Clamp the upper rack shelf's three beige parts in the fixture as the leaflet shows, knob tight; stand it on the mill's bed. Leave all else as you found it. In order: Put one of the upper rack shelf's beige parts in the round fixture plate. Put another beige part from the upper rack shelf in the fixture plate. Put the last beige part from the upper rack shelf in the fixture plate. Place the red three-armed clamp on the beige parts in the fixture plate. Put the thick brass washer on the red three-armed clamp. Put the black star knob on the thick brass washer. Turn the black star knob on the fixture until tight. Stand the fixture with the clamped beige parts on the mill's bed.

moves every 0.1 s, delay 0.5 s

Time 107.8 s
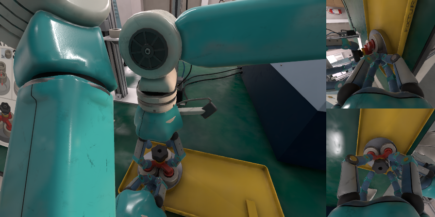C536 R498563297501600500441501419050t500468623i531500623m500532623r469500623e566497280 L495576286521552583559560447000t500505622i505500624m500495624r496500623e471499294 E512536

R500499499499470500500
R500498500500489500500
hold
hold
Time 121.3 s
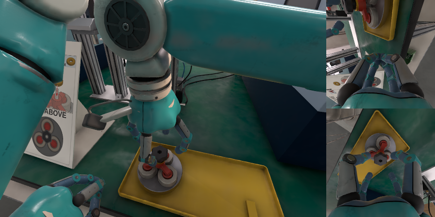C536 R499557297510599507526491596061t500463623i537500623m500538623r462500623e563509274 L468571282520561577558556441000t500505622i505500624m500495624r496500624e463496300 E512536

R500497499501482496500
R500497499502483496500
R500497499502483496500
R500496498502483496500
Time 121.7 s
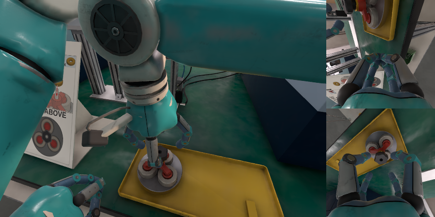C536 R499556297513598512503488599061t500463623i537500623m500538623r462500623e562507275 L468571282519561577558556441000t500505622i505500624m500495624r496500624e463496300 E512536

R500496498502483496500
R500497499502482496500
R501497499502482496500
R501496499502483496500
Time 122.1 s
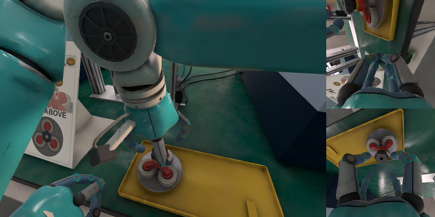C536 R499555297515597518476486596061t500463623i537500623m500538623r462500623e562503277 L468571282520561577558556441000t500505622i505500624m500495624r496500624e463496300 E512536

R500497498501483496500
R500497498501483496500
R500497498502483496500e502489504
R500497499502483496500
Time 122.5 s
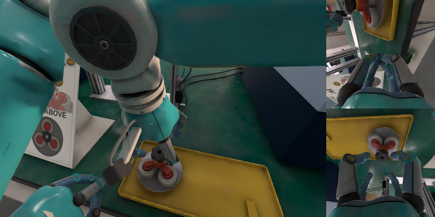C536 R499554296515595526447486584061t500463623i537500623m500538623r462500623e563499279 L468571282520561577558556441000t500505622i505500624m500495624r496500624e463496300 E512536

R500496499502482496500
R500496499502482496500
R501497499502483496500
R501497499501483496500
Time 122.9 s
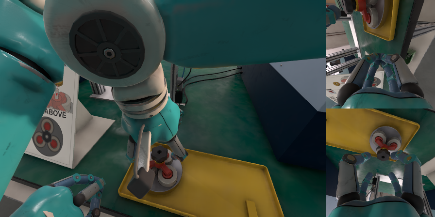C536 R499554296514594531429488569061t500463623i537500623m500538623r462500623e563497280 L468571282520561577558556441000t500505622i505500624m500495624r496500624e463496300 E512536

R500497499501483496500
R500497499502483496500
R500497498502483496500
R501496498502484497500
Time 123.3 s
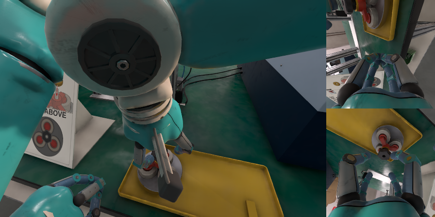C536 R499553296510592537412491547061t500463623i537500623m500538623r462500623e564492281 L468571282520561577558556441000t500505622i505500624m500495624r496500624e463496300 E512536

R501496499501488498500
R500498499501491498500
R500498499501494498500
R500498499500496499500
